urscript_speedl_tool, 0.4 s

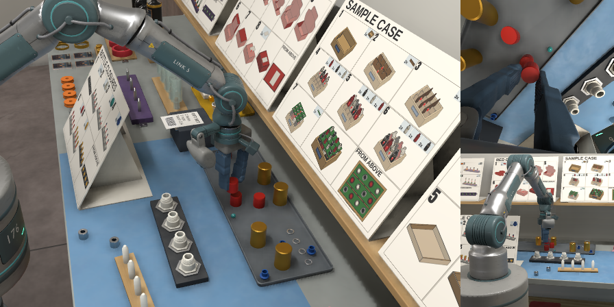R 5 805 1109, -2 100 -1, -77 -2 -64, 29. Base. Camera 881, 1 54 84, 100 -2 0

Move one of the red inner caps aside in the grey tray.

speedl(in_tool([-0.133, -0.070, 0.044, -0.03, 0.00, -0.65]), a=5)
rq_move(255)
set_base([0.000, 0.000, 0.000])
